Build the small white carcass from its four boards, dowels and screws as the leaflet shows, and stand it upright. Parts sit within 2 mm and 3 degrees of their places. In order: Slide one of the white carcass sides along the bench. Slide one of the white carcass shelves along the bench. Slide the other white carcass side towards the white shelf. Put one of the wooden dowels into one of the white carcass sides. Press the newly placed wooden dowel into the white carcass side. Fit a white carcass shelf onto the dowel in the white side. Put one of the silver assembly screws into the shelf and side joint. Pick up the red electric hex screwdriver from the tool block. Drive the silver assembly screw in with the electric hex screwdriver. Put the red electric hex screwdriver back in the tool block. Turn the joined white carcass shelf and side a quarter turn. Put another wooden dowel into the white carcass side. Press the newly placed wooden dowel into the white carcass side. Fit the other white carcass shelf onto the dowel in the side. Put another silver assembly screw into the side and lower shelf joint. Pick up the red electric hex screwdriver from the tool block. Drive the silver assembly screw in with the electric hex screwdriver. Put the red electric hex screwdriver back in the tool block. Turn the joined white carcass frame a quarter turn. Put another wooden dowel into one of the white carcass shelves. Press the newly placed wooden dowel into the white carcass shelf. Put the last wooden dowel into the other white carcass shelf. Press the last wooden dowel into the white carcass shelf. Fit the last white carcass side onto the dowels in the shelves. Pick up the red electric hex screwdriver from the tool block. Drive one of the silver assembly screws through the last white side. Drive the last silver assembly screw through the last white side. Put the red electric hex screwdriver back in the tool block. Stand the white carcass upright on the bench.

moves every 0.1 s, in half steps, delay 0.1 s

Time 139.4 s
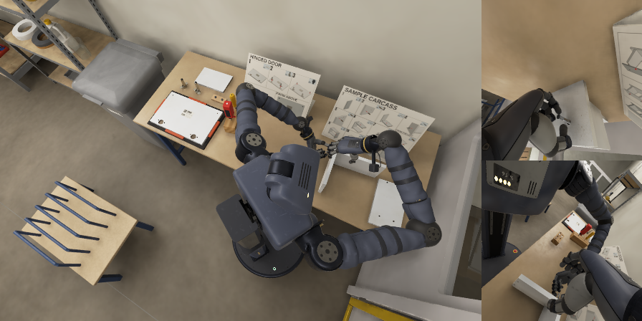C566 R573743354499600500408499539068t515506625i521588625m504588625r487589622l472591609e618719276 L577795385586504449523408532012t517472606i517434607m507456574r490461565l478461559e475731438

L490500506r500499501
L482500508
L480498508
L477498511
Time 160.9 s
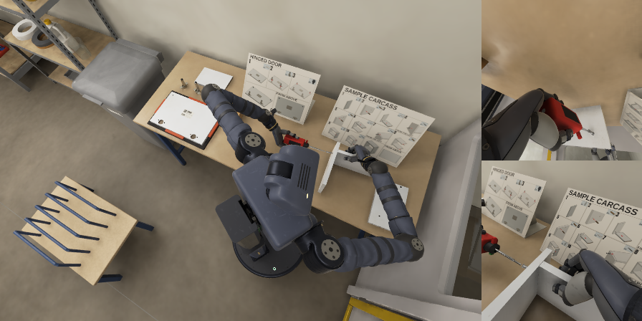C566 R596792378462590519529492595009t517533624i522558626m502556625r488553622l472553610e615742267 L535796404591501459518409538035t517477624i523427626m506427625r488437620l473433609e438717429

hold
hold
L506500501500500502500i498532488r500499500
L508498500r500498501
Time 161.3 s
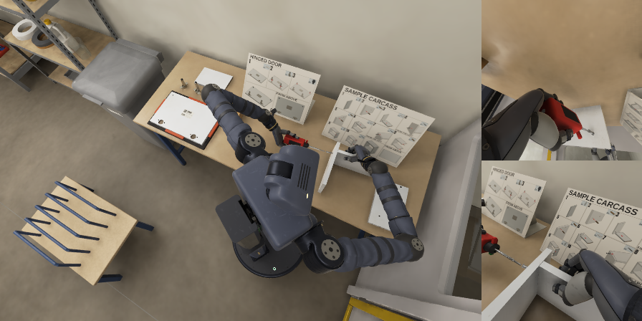C566 R596792378462590519529492595009t517533624i522558626m502556625r488553622l472553610e615742267 L535796404591502459519409538035t517477624i522427625m505427625r488438620l473433609e438717429

L511498498
L510500500r500501500
L508502500r500499500
L506502499
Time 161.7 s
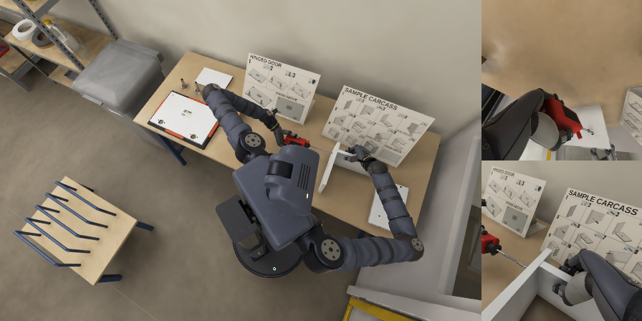C566 R596792378462590519529492595009t517533624i522558626m502556625r488553622l472553610e615742267 L537795404591502459519409538035t517477624i524427625m506427625r488437621l473433609e439717429

L506502499
L506502501i496532487r500502499
L506504501
hold
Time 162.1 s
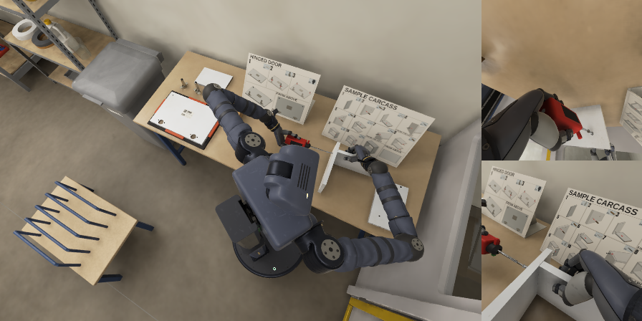C566 R596792378462590519529492595009t517533624i522558626m502556625r488553622l472553610e615742267 L537796403591502459519409538035t518477624i521427625m505427625r488437621l473433609e440717429

hold
hold
hold
L502500502
L497500503t502456480i500532488
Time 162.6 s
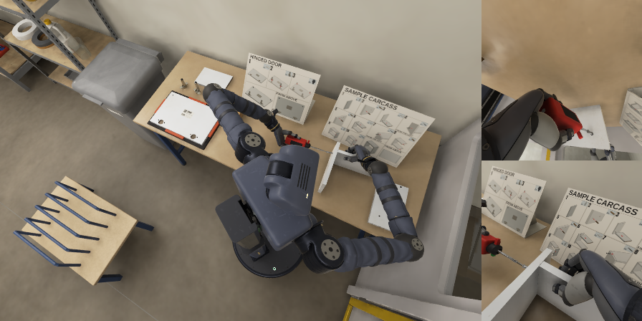C566 R596792378462590519529492595009t517533624i522558626m502556625r488553622l472553610e615742266 L537796403591502459519409538035t519477624i520427625m505428625r487438620l473433609e440717429

L494500507
L492502507
L497502505t501456480
hold
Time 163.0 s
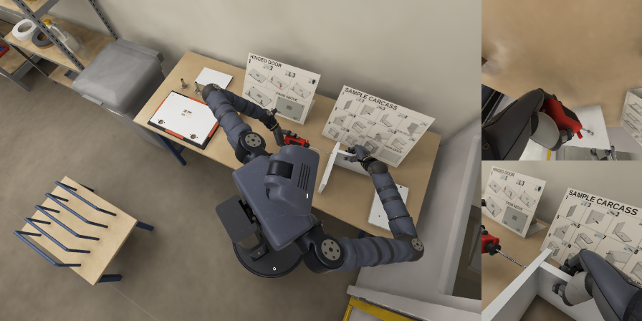C566 R596792378462590519529492595009t517533624i522558626m502556625r488553622l472553610e615742266 L536796404591502459519409538035t519477624i520427625m505428625r487438620l473433609e439717429

R498530498496502501500
hold
Lt500456481
hold
